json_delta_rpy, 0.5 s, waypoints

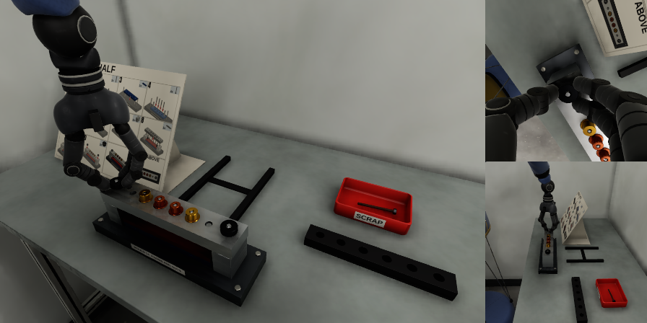R 578 6 123, 0 0 -100, 86 -51 0, 17, tips 0 -21 176, 15 19 177, -15 19 177. Base. Camera 319 -420 435, 74 40 -54, 47 -88 -1

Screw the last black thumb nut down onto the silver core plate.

{"arm": {"position": {"x": 2.5, "y": 1.2, "z": -0.1}, "rotation": {"roll": 0.0, "pitch": -0.1, "yaw": -50.6}, "grip": 0.01, "thumb": {"thumb_x": 0.0, "thumb_y": 11.8, "thumb_z": -4.6}, "index": {"index_x": 0.0, "index_y": -7.9, "index_z": -2.5}, "middle": {"middle_x": 0.0, "middle_y": -7.9, "middle_z": -2.4}}}
